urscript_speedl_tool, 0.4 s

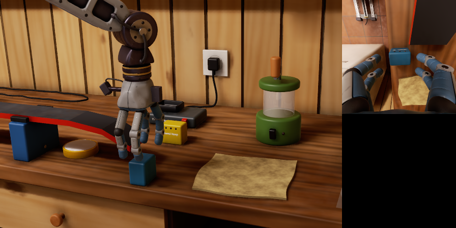R -81 392 1024, 0 100 0, 40 0 92, 78, tips 18 -47 146, 18 47 146, -18 47 146, -18 -47 146. Base. Camera 1337, -1 30 95, 100 4 0

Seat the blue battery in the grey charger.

speedl(in_tool([-0.009, 0.004, 0.090, 0.00, 0.00, -0.03]), a=5)
rq_move(98)
set_thumb([0.000, 0.000, 0.000])
set_index([0.000, 0.000, 0.000])
set_middle([0.000, 0.000, 0.000])
set_ring([0.000, 0.000, 0.000])
set_base([0.000, 0.000, 0.000])
